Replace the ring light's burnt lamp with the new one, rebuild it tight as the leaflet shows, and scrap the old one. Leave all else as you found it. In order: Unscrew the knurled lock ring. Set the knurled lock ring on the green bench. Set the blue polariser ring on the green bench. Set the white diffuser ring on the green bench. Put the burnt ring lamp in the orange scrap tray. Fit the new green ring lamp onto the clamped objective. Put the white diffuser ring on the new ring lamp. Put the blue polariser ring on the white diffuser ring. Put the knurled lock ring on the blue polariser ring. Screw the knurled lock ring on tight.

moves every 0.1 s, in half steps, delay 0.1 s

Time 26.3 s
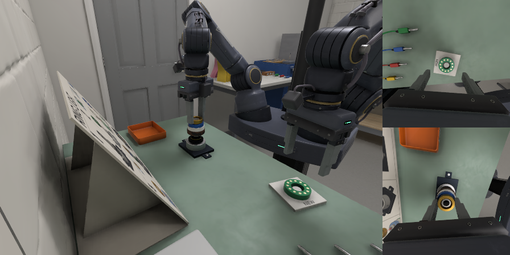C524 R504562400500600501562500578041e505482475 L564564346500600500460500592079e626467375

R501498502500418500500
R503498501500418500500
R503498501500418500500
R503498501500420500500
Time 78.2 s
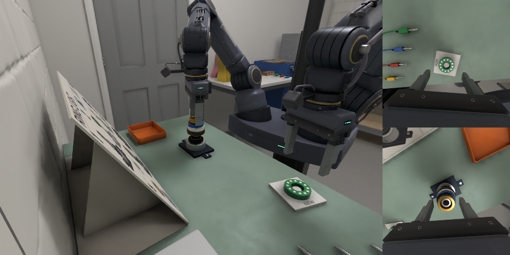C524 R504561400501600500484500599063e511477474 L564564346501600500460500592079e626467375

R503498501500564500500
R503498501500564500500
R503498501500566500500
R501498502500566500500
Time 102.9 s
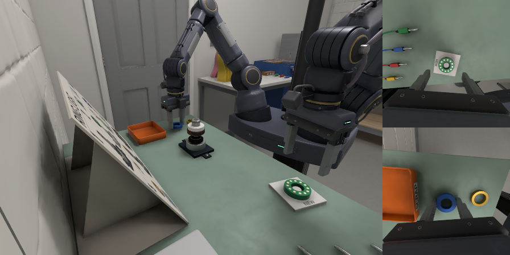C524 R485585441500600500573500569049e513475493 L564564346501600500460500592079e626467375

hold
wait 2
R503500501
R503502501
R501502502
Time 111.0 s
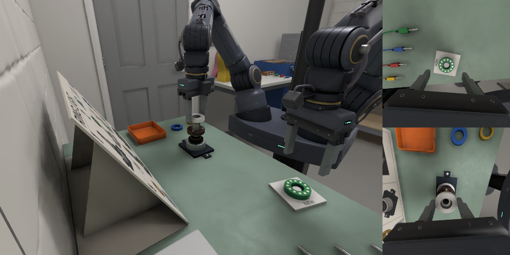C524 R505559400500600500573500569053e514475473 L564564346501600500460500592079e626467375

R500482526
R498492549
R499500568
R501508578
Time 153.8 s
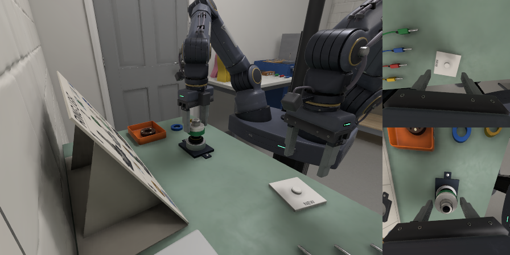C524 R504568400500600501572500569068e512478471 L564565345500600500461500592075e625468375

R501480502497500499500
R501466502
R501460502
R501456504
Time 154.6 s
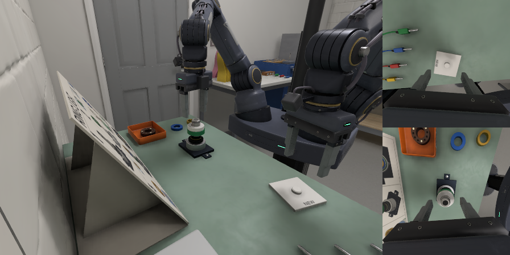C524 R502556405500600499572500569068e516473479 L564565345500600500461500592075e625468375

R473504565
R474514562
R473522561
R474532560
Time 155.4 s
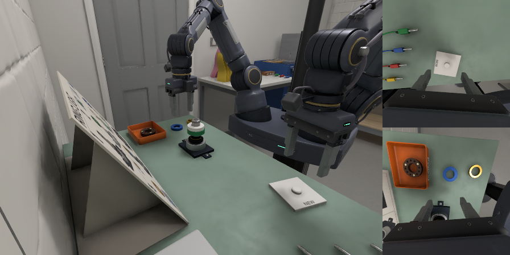C524 R491566428500600499572500569068e520471492 L564565345500600500461500592075e625468375

R478536557
R478534550
R481534541
R489534526
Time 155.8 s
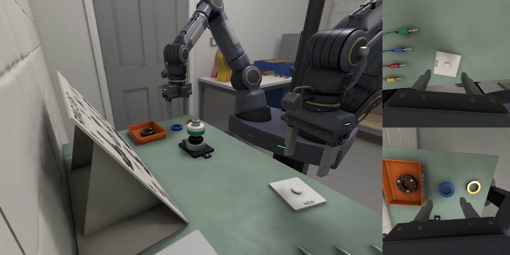C524 R486574440500600499572500569068e520472496 L564565345500600500461500592075e625468375

R496532512
R499526503
R502518499
R502506499
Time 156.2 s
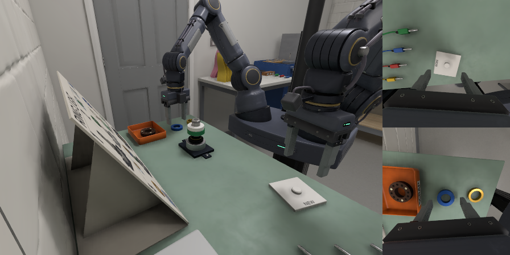C524 R485580441500600499572500569068e517473495 L564565345500600500461500592075e625468375

hold
hold
R503502501
R503506501
R502510499
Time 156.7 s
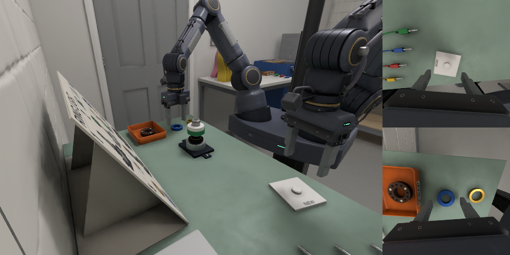C524 R485580441500600499573500569068e517473495 L564565345500600500461500592075e625468375

R500510500
R500510500
R501510502
R503510501
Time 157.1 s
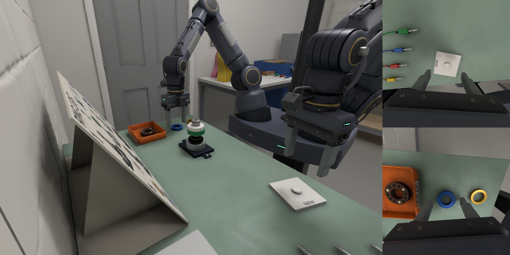C524 R485583441500600499572500569068e515474494 L564565345500600500461500592075e625468375

R503512501
R500510500
R500510500
R501508502
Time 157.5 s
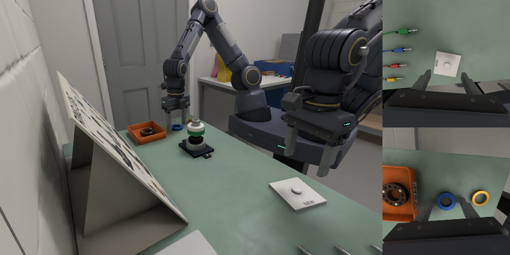C524 R485585441500600500572500569068e514475493 L564565345500600500461500592075e625468375

R503508501
R501506502
R501506502
hold
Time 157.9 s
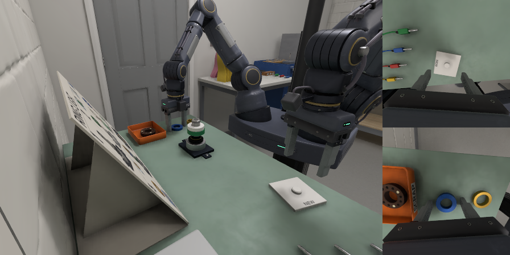C524 R485587441500600500572500569068e513476492 L564565345500600500461500592075e625468375

R501498502
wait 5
R502498499500500500494
hold
hold
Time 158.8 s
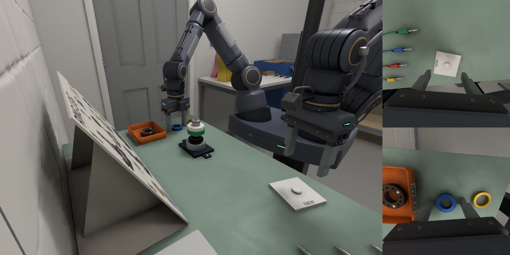C524 R485587441500600500572500569068e513476492 L564565345500600500461500592075e625468375

R501498502
hold
R501498502500500500494
hold
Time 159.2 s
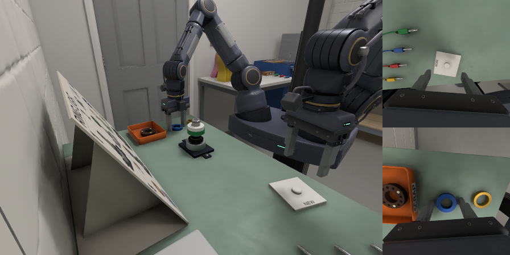C524 R485587441500600500572500569062e513476493 L564565345500600500461500592075e625468375

R503498501500500500494
hold
R503498501500500500494
hold
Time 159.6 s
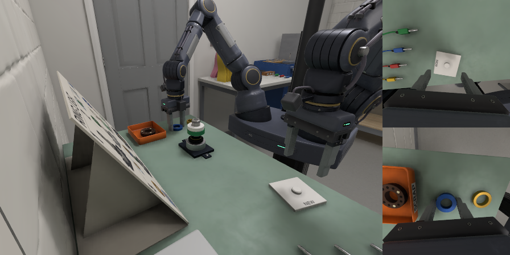C524 R485587441500600500572500569049e513476493 L564565345500600500461500592075e625468375

hold
R501498502500500500504
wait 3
R503490501501500502500
R503478501
R503466501
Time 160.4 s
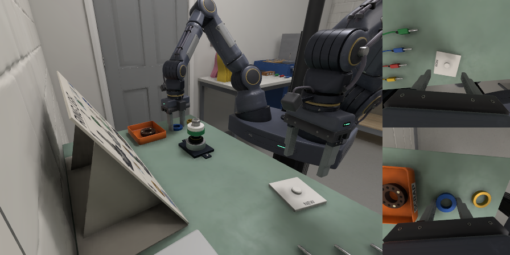C524 R485586441500600500573500569049e513476493 L564565345500600500461500592075e625468375

R502456499
R506450491
R511448481
R518452465
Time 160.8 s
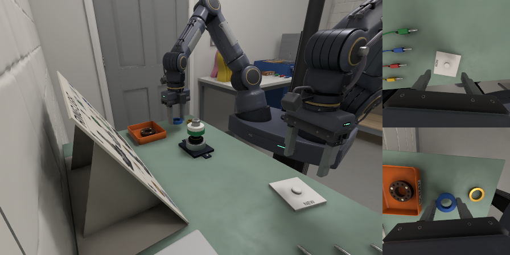C524 R485578440500600500573500569049e518473495 L564565345500600500461501592075e625468375

R523452451
R527454447
R529452445
R527452447
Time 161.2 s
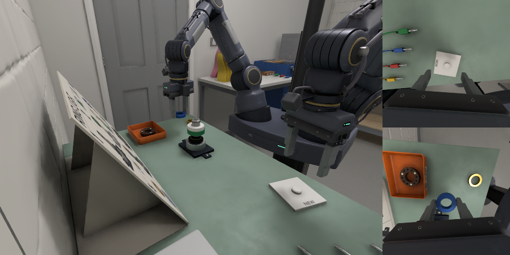C524 R490567430500600500572500569049e520471492 L564565345500600500461500592075e625468375

R526452445
R529454445
R529458445
R529472445
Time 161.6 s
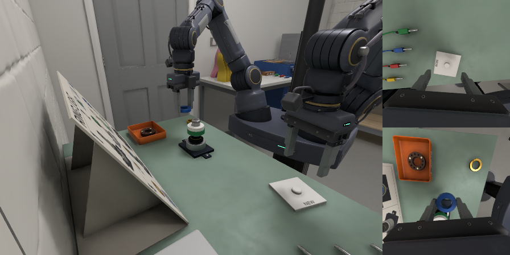C524 R496558419500600500573500569049e519471487 L564565345500600500461501592075e625468375

R528486444
R528496444
R527498447
R526500452
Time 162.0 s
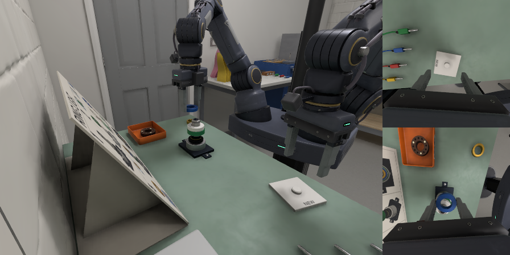C524 R501555407500600501573500569049e517473479 L564565345500600500461501592075e625468375

R520502461
R512506478
R505508492
R503506501
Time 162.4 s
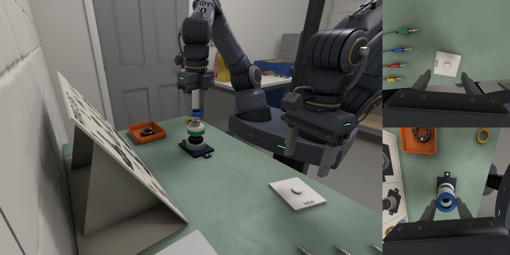C524 R504556400500600500572500569049e516474474 L564565345500600500461500592075e625468375

hold
hold
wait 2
R501502502
R499506503
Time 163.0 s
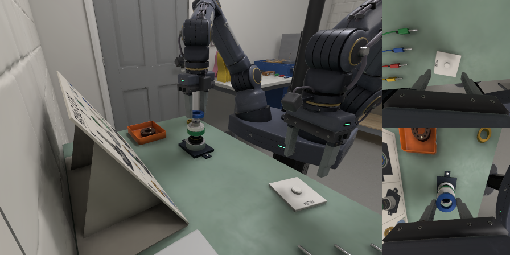C524 R505557400500600500572500569049e515474474 L564565345500600500461500592075e625468375

R499510503
R499512503
R502512503
R502508503
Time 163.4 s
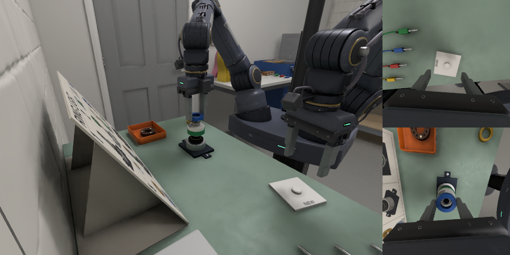C524 R504559400500600500572500569049e515475473 L564565345500600500461500592075e625468375

R502504503
R501502502
R501504502
R501504502
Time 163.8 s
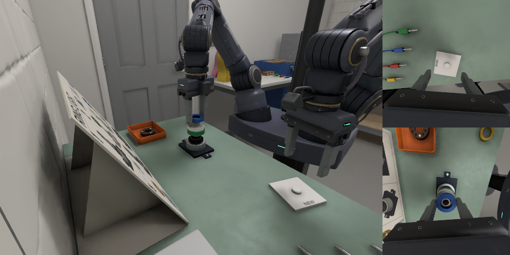C524 R504560400500600500572500569049e515475473 L564565345500600500461500592075e625468375

R501506504
R501506504
R501506504
R501506504
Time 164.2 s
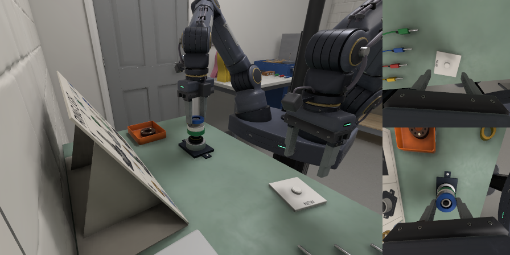C524 R504562400500600500572500569049e514475473 L564565345500600500461500592075e625468375

R501506504
R501508504
R501508504
R501508504
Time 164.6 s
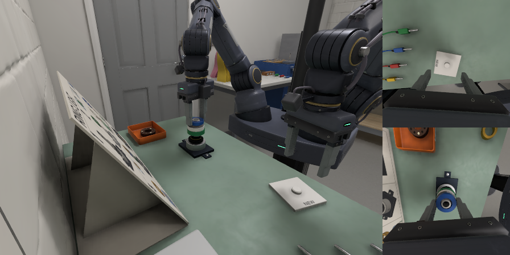C524 R504563400500600500572500569049e514476473 L564565345500600500461500592075e625468375

R501508504
hold
R501504504
hold
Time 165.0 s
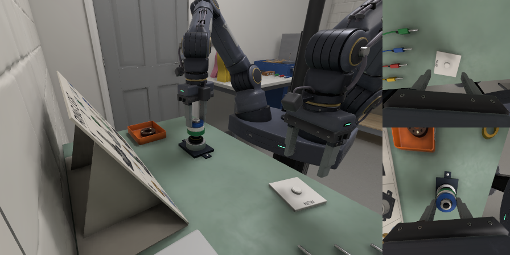C524 R504564400500600500572500569049e514476472 L564565345500600500461500592075e625468375

R501504504
hold
R501504504
hold
R501506504
R501498502
hold
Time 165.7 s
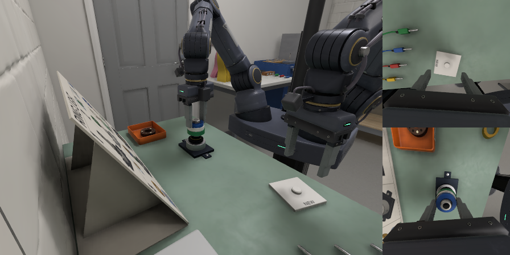C524 R504565400500600500572500569049e513476472 L564565345500600500461500592075e625468375

hold
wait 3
R501500504500500500514
hold
hold
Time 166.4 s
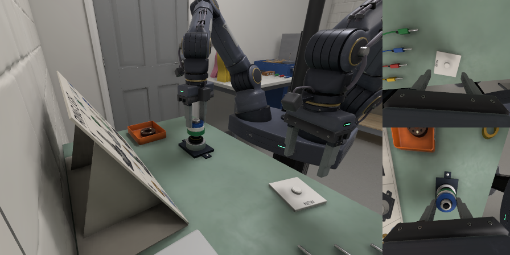C524 R504565400500600500572500569049e513476472 L564565345500600500461500592075e625468375

hold
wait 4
R503490501
R503478501
R501466502
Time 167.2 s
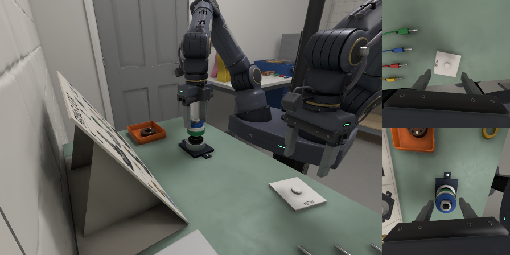C524 R504564400500600500573500569063e514476473 L564565345500600500461500592075e625468375

R502460506
R499466524
R497478547
R495490565
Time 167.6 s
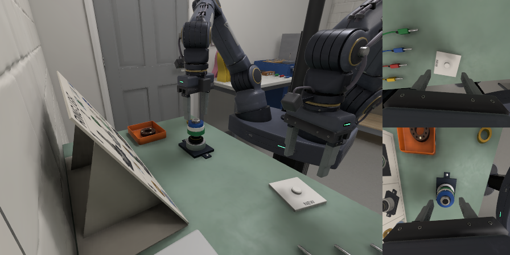C524 R504557403500600500572500569063e517473478 L564565345500600500461500592075e625468375

R495498573
R497508576
R500518577
R499526575
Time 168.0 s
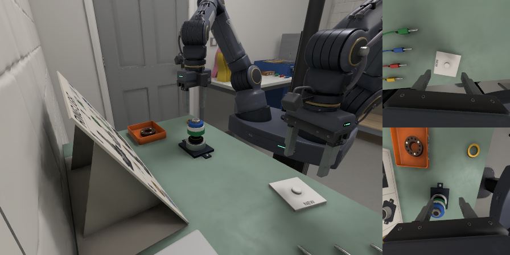C524 R503558417500600500572500569063e523469489 L564565345500600500461500592075e625468375

R499530572
R499532572
R498530570
R497530569
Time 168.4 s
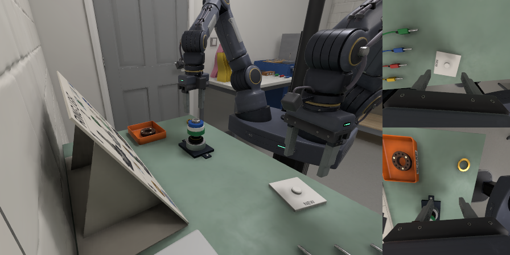C524 R503563430500600500572500569063e527468495 L564565345500600500461500592075e625468375

R497530569
R495530570
R496530572
R496530564
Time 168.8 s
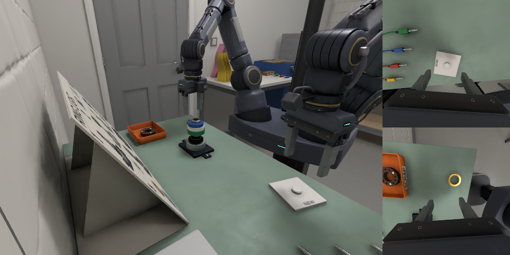C524 R502570445500600500573500569063e533466501 L564565345500600500461500592075e625468375

R497530554
R498532534
R499532517
R501526504
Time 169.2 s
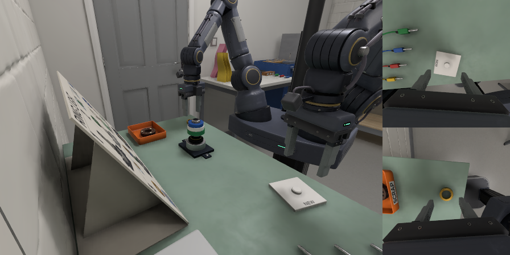C524 R501577455500600500573500569063e534466502 L564565345500600500461500592075e625468375

R501518502
R501508502
hold
hold
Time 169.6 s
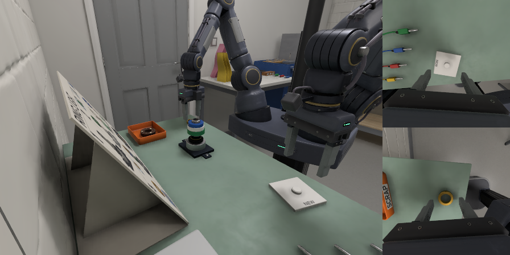C524 R500581456500600500572500569063e532467502 L564565345500600500461500592075e625468375

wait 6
R502502499
R500504500
R500508500
R498510501
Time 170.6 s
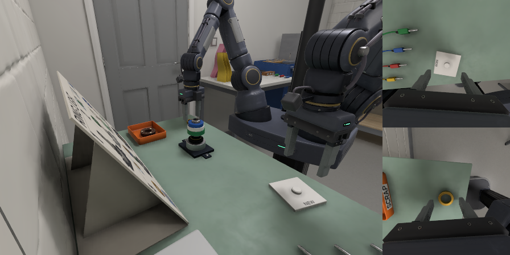C524 R500581456500600500572500569063e531467501 L564565345500600500461500592075e625468375

R500510500
R501510502
R501510502
R501510502
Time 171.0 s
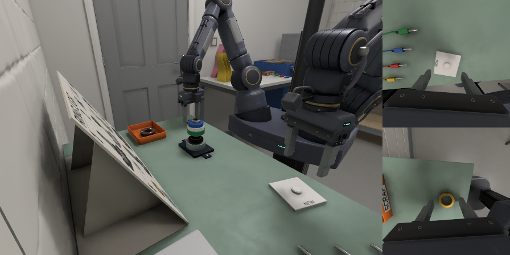C524 R500583455500600500572500569063e529467501 L564565345500600500461500592075e625468375

R501508502
R501508502
R500506500
R502504499
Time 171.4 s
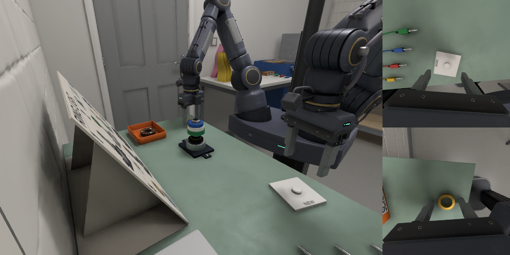C524 R500586456500600500573500569063e527468500 L564565345500600500461500592075e625468375

hold
hold
R501500502
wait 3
R503498501498502501494
hold
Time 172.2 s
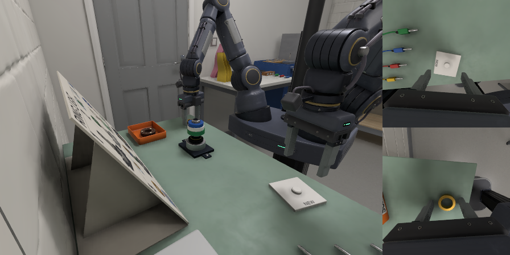C524 R500586455500600500573500569063e527468499 L564565345500600500461500592075e625468375

R501498502500500500500
R501498502500500500494
R501500502500500500500
R503500501500500500494
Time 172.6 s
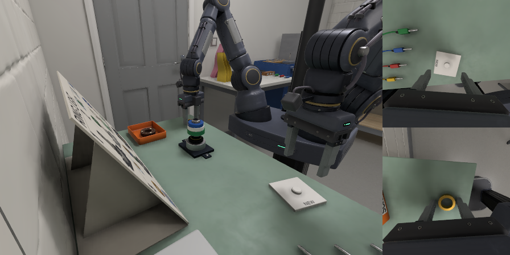C524 R500586456500600500573500568053e527468500 L564565345500600500461500592075e625468375

hold
R501498502500500500494
R501498502
R501498502500500500494
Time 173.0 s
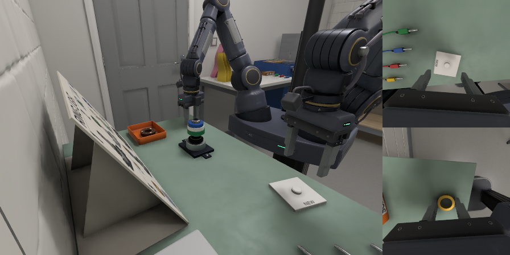C524 R500586456500600500573500568042e527468500 L564565345500600500461500592075e625468375

hold
hold
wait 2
R503488501
R503478501
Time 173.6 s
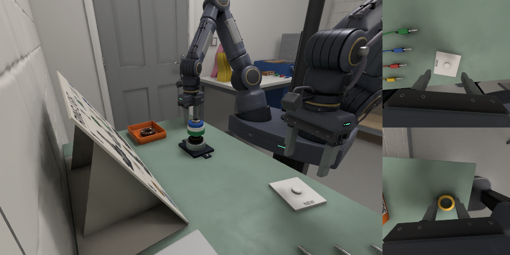C524 R500586456500600500573500568041e527468500 L564565345500600500461500592075e625468375

R503464501
R503454498
R505452482
R507456467
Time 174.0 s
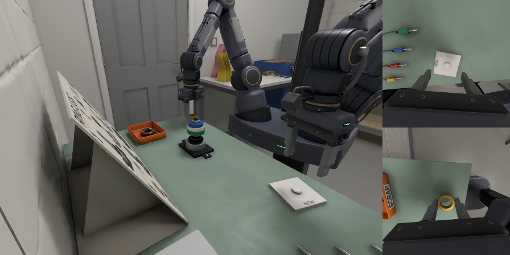C524 R500579455500600500573500568041e532466502 L564565345500600500461500592075e625468375

R506460451
R504460440
R505460435
R507462434
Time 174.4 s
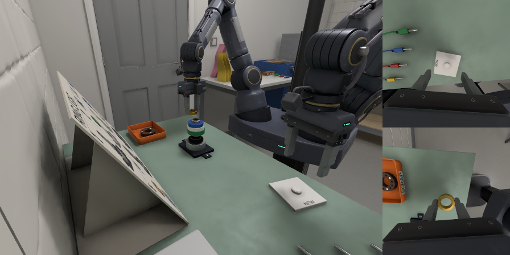C524 R501570445500600500573500569041e533466501 L564565345500600500461501592075e625468375

R506462432
R505462430
R505462435
R507462434
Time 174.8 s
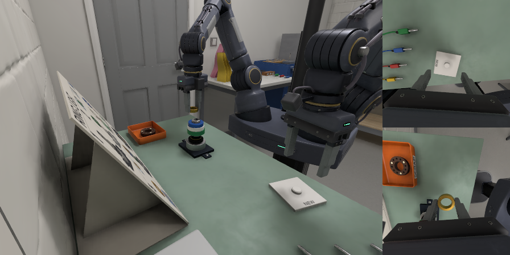C524 R502562429500600500573500568041e527468494 L564565345500600500461501592075e625468375

R510464434
R511468433
R510480434
R508490435
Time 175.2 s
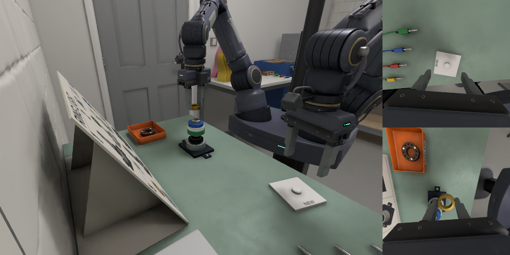C524 R504556417500600500573500568041e523469489 L564565345500600500461501592075e625468375

R507496438
R506500443
R505504449
R504506459
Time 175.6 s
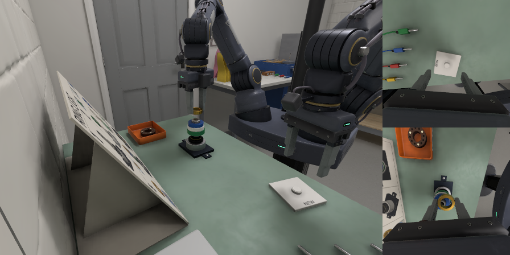C524 R505556403500600500573500568041e517473476 L564565345500600500461501592075e625468375

R504506476
R505506492
R503504501
hold
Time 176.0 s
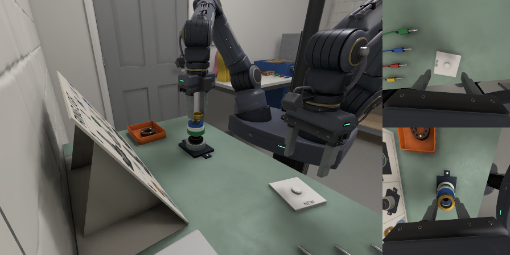C524 R505557399500600500573500568041e516474473 L564565345500600500461500592075e625468375

hold
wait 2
R499498503
R497498502
R497500502
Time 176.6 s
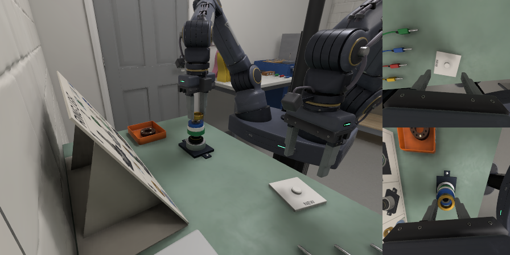C524 R505558400500600500573500569041e516474473 L564565345500600500461500592075e625468375

R499502503
R499502503
R499502503e493506500
hold
